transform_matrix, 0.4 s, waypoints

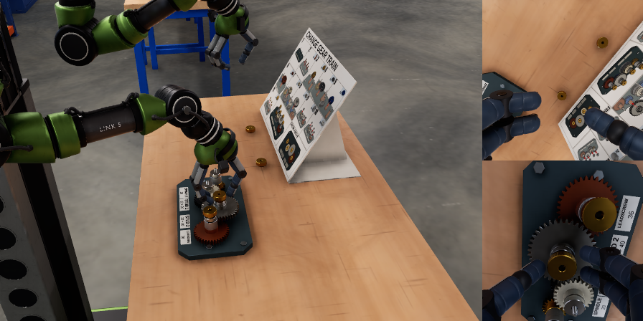R 354 -107 83, 1 0 -100, -97 -23 -1, 33, tips 0 -26 145, 12 25 146, -12 24 146. L 419 202 252, 0 0 -100, 85 52 0, 38, tips 0 28 130, 12 -27 130, -12 -27 131. Base. Camera 327 -951 698, 8 84 -53, 99 -10 -2
right matrix: 0.230 -0.973 0.009 0.354 -0.973 -0.230 -0.001 -0.107 0.003 -0.008 -1.000 0.083; gripper: 0.033; thumb: 0.000 -0.026 0.145; index: 0.012 0.025 0.146; middle: -0.012 0.024 0.146
left matrix: -0.520 0.854 0.000 0.419 0.854 0.520 -0.001 0.202 -0.001 0.000 -1.000 0.252; gripper: 0.038; thumb: 0.000 0.028 0.130; index: 0.012 -0.027 0.130; middle: -0.012 -0.027 0.131
base: 0.000 0.000 0.000

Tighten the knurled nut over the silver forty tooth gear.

right matrix: 0.229 -0.973 0.008 0.354 -0.973 -0.229 -0.001 -0.107 0.003 -0.008 -1.000 0.083; gripper: 0.024; thumb: 0.000 -0.022 0.145; index: 0.012 0.019 0.146; middle: -0.012 0.019 0.146
left matrix: -0.520 0.854 -0.001 0.419 0.854 0.520 -0.001 0.202 0.000 -0.001 -1.000 0.252; gripper: 0.037
